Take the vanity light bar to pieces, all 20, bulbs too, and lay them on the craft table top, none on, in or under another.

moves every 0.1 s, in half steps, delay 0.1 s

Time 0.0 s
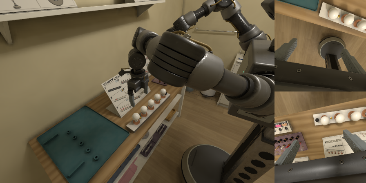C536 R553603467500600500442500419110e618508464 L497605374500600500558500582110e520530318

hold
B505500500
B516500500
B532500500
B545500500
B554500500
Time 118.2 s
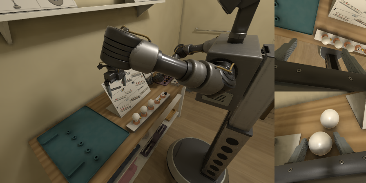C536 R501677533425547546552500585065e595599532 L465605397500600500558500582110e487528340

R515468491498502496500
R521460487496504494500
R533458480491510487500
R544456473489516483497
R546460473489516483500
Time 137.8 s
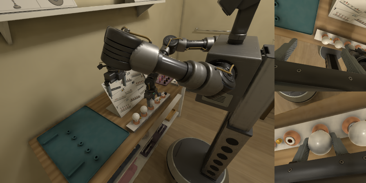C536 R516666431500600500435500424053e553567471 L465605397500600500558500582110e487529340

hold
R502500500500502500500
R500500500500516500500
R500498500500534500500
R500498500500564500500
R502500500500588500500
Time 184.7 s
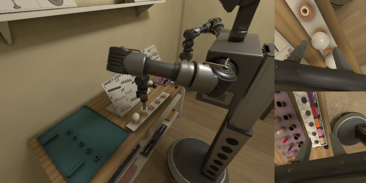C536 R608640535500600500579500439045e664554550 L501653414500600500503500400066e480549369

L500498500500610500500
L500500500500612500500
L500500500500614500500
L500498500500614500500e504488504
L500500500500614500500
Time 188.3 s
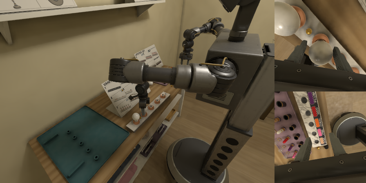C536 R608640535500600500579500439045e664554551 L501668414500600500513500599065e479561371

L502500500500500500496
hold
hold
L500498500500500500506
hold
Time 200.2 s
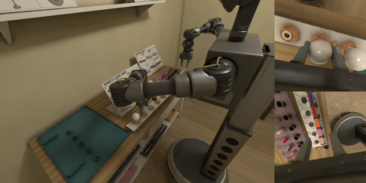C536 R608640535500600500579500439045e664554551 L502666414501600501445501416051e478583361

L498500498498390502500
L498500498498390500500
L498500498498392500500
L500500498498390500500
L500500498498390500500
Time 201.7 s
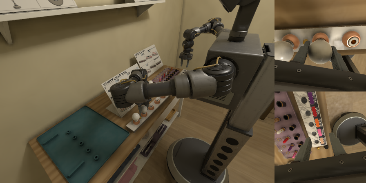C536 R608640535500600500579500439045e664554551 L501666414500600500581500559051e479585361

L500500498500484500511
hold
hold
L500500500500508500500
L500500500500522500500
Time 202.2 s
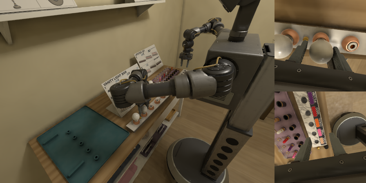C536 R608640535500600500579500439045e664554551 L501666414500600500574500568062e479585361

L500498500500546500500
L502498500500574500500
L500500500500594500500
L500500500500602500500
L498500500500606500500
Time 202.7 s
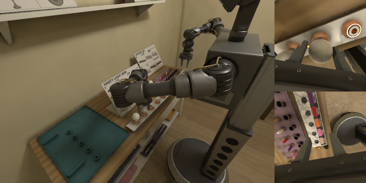C536 R608640535500600500579500439045e664554551 L501666414500600500599500517062e479585361

L500500500500608500500
L500500500500610500500
L502498500500610500500
L502500500500610500500
L502500500500610500500
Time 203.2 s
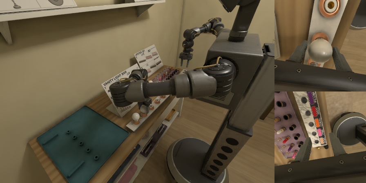C536 R608640535500600500579500439045e664554551 L501666414500600500571500429062e478584361

L500500500500610500500
L500500500500610500500
L500500500500608500500
L500500500500610500500
L500500500500608500500
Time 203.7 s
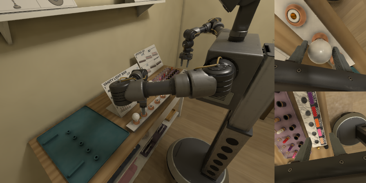C536 R608640535500600500579500439045e664554551 L502666414500600500482500402062e478583361

L500500500500608500500
L498500500500608500500
L498500498500610500500
L498500498500608500500
L500500498500610500500
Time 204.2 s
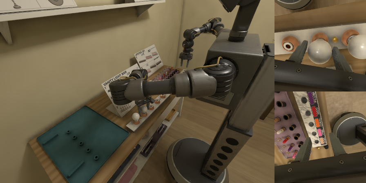C536 R608640535500600500579500439045e664554551 L501666414500600500409500458062e478581362

L500500500500610500500
L500498500500610500500
L498498500500608500500
L500498500500608500500
L500500500500608500500
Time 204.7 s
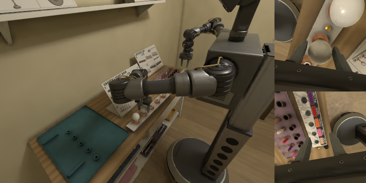C536 R608640535500600500579500439045e664554551 L501666414500600500414500551062e478580362

L500500500500610500500
L500500500500606500500
L500500500500604500500
L500500500500586500500
L500498500500564500500
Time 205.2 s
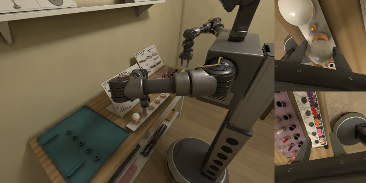C536 R608640535500600500579500439045e664554551 L501666414500600500489500599062e478579362

L500498500500538500500
hold
L500500500500504500500
hold
hold
L500500500500500500496
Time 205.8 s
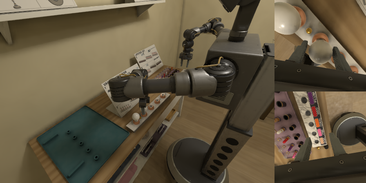C536 R608640535500600500579500439045e664554551 L501666414500600500513500599062e478578362

hold
L500500498500500500496
hold
L500500500500500500496
hold
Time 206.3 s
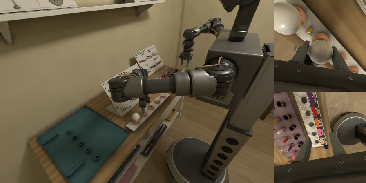C536 R608640535500600500579500439045e664554551 L501666414500600500513500599052e478578362

L500500500500500500496
hold
L500500500500496500496
L500500500500484500500e500490504
L500500500500468500500e499476508
L500500500500440500500e499458514
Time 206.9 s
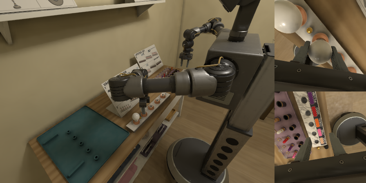C536 R608640535500600500579500439045e664554551 L501666414500600500506500600051e478577362

L500500500500416500500e499458516
L500500500500400500500
L500500500500394500500
L498502500502390500500
L498502500502390500500
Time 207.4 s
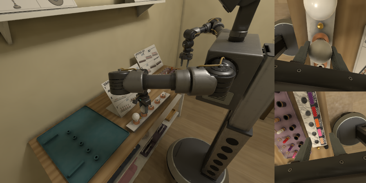C536 R608640535499600500579500439045e664554550 L501666414500600499433501574051e478572365

L498502500502390502500
L496502500500392502500
L496502500500392502500
L496504500500390502500
L496502500500390502500
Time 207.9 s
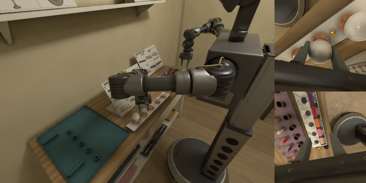C536 R608640535500600500579500439045e664554550 L502666414501600500401501488051e478575363

L496502500500390502500
L496502500500390502500
L496502500500390502500
L498502500498390502500
L498502498498390502500
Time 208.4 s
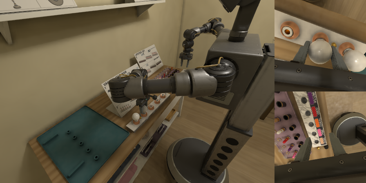C536 R608640535500600500579500439045e664554550 L501666414501600501453501412051e478578362

L498502498498390502500
L498502498500390500500
L498502498500390500500
L498502498500392500500
L498502498498390500500
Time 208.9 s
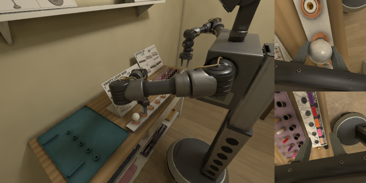C536 R608640535500600500579500439045e664554550 L501665414500600501546500411051e478581361

L498502498498390500500
L500502498500390500500
L500502498500390500500
L500502498500390500500
L500502498500390500500
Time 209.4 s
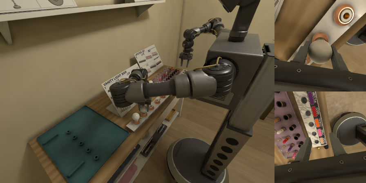C536 R608640535500600500579500439045e664554550 L501665414500600500599500487051e478584361

L500502498500394500500
L500502498500402500500
L500502500500426498500
L500502500500450498514
L500502500500474500511
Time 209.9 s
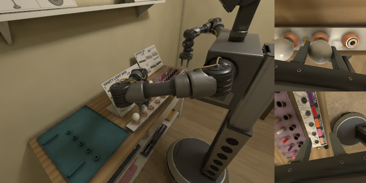C536 R608640535500600500579500439045e664554550 L501665414500600500578500563051e479585361

hold
L500502500
L500500500500504500500
L500500498500516500500
L500500498500532500500
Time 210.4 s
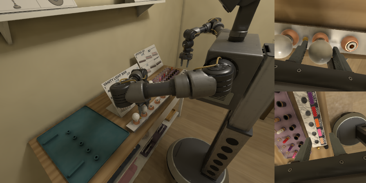C536 R608640535500600500579500439045e664554550 L501666414500600500574500568062e479585361

L500500500500560500500
L500500500500584500500
L500500500500600500500
L498500498500606500500
L498500500500610500500
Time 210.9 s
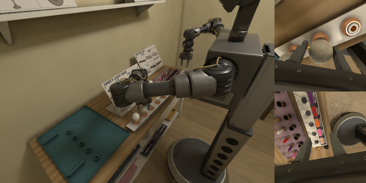C536 R608640535500600500579500439045e664554550 L501666414500600500600500508062e478584361

L498500500500610500500
L500500500500610500500
L500500498500610500500
L502500498500610500500
L502500500500608500500
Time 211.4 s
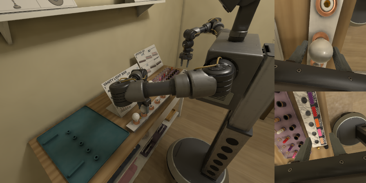C536 R608640535500600500579500439045e664554550 L501666414500600500563500423062e478583361

L502498502500608500500
L500498502500608500500
L500500500500608500500
L500502498500610500500
L500500498500610500500
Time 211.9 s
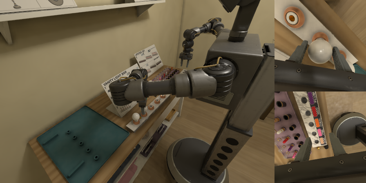C536 R608640535500600500579500439045e664554550 L501666414500600500473500404062e478582361

L500498498500610500500
L500498500500610500500
L500498500500608500500
L500498500500608500500
L500500500500608500500
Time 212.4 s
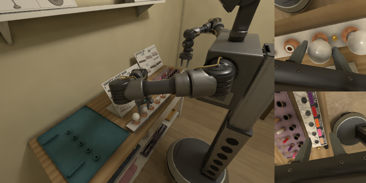C536 R608640535500600500579500439045e664554550 L501665414500600500405500467062e478581362

L500500500500608500500
L498500500500608500500
L498500500500610500500
L500500500500610500500
L500500500500608498500
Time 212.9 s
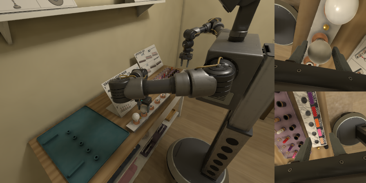C536 R608640535500600500579500439045e664554550 L501666414500600500419500559062e478579362

L502500498500610498500
L500500498500606500500
L500500498500596500500
L500500500500574500500
L500500500500550500500
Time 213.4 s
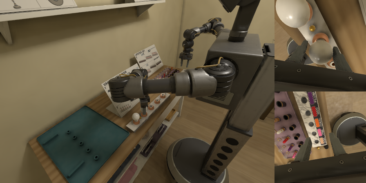C536 R608640535500600500579500439045e664554550 L501666414500600500496500600062e478578362

L500500500500526500500
hold
hold
hold
L500500500500500500496
hold
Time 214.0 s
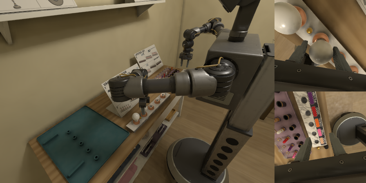C536 R608640535500600500579500439045e664554550 L501666414500600500512500599062e478578362

hold
L500500498500500500496
hold
L500500498500500500496
L500500500
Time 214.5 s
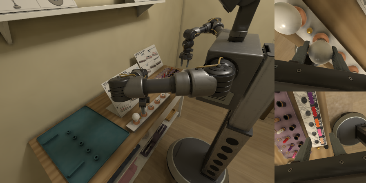C536 R608640535500600500579500439045e664554550 L501666414500600500513500599052e478578362

L500500500500500500496
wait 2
L500500500500492500500
L500500500500476500500
L500500500500452500500
L500500500502424500500
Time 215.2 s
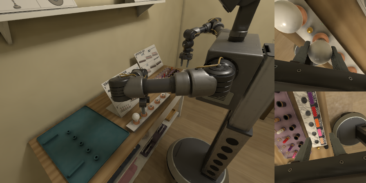C536 R608640535500600500579500439045e664554550 L501666414500600499506501600051e478578362

L500498500502402500500
L498498500502392500500
L498500500500388500500
L498500500500388502500
L500500502500386502500
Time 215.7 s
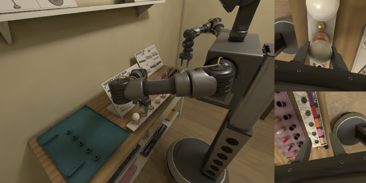C536 R608640535500600500579500439045e664554550 L501665413501600500431501572051e478580361

L498500502500386502500
L498500502500386502500
L498500500500386502500
L496498500500386504500
L496498500500388504500
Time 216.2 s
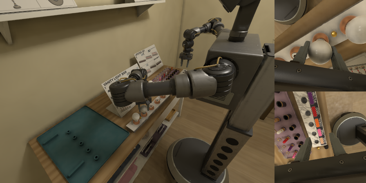C536 R608640535500600500579500439045e664554550 L502665414502600500402501480051e478583361

L498498498500388504500
L500500500500392502500
L500500500498410500500
L500500500498432500500
L498500500500460500500
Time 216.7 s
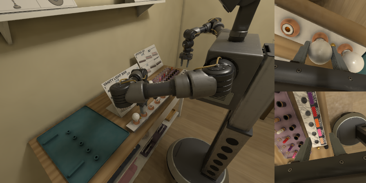C536 R608640535500600500579500439045e664554550 L502665414500600500457500410051e478585361

hold
L500500498500496500500
hold
hold
Le498486504
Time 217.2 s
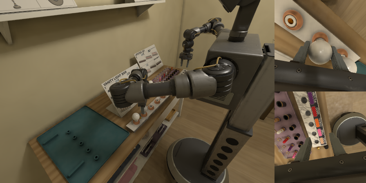C536 R608640535500600500579500439045e664554550 L501665414500600500474500403051e478584361

L500498498
L500496498e498478504
L500494498
Le498478504
L498498498
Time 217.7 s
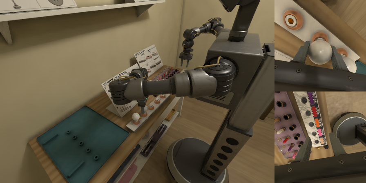C536 R608640535500600500579500439045e664554551 L501665414500600500474500403051e478581361

hold
hold
hold
L500496498e498486506
Re500502500 L500490498
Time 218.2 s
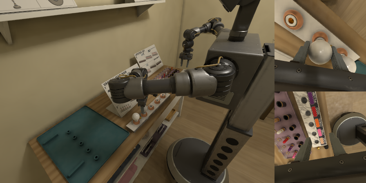C536 R608640535500600500579500439045e664554551 L501664414500600500474500403051e478579361

L500482498
L500474498
L502472500
L504464506502502502500
L509464519502506506500
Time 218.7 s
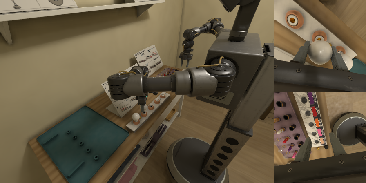C536 R608640535500600500579500439045e664554551 L501660413500600500474500403051e477574362

L516468531503512510500e510410559
L527474550505518516500e520396590
L532478562508522523500e529422600
L539486569508526523500e535462601
L535484573510526523500e543458601
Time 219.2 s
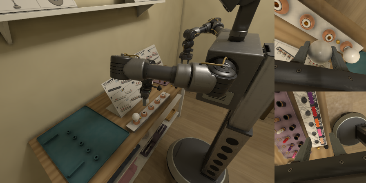C536 R608641535500600500579500439045e664555551 L506653423489599504463500407051e481557377

L533488570512526523500
L533492568515526521500
L532496566515526521500e539498573
L528500566515526521500
L524504566517526519500
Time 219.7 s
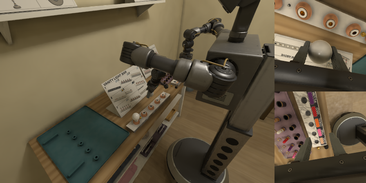C536 R608640535500600500579500439045e664555550 L515650441473594519442500418051e491552400

L524506564517526517500
L522504562517526517500
L524504562519526517500
L528504562521526517500
L532506564521528515500e524528532
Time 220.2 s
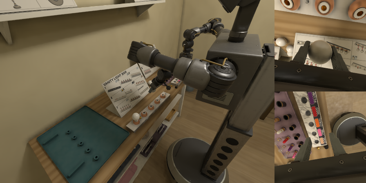C536 R608640535500600500579500439045e664555551 L521651457465585539425500434051e499557412

Re500496500 L532508566521526513500e515538521
L531510570521526513500
L527514576521526511500
L523520580523526512500
L520522586523524510500
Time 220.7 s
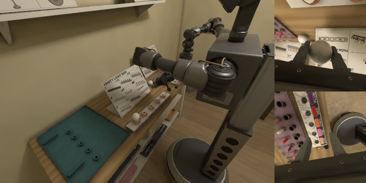C536 R608640535500600500579500439045e664554550 L529654475467572561412500453051e502567417

L522524590524524508500e502530502
Re500500500 L522526592524522508500e511530509
L520530592522520505500e515548509
L514536587520518505500e521564509
L509548577516516503500e526576508
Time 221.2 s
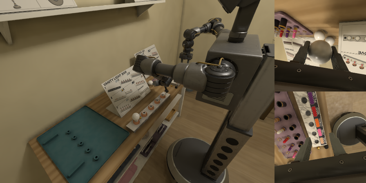C536 R608640535499600500579501439045e664554550 L534661498475556579405500470051e504578417

L506546565512512503500e524580502
L505544550508506501500e520578493
L502542532506504500500e517572489
L497538518e515562487
L495532508
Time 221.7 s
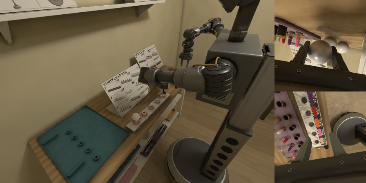C536 R608640535500600500579500439045e664554550 L536672513480548585403500478051e510598418

L498526504502500498500e509536489
L498518500
L498510500e501524488
L498506500
Le501518490
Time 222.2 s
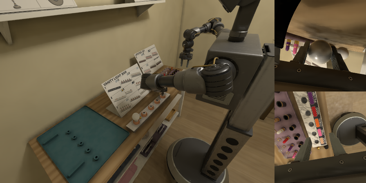C536 R608640535500600500579500439045e664554550 L535678514481547586402500478051e511606415

hold
hold
hold
L500502500500500500515
L500502500500500500513
hold
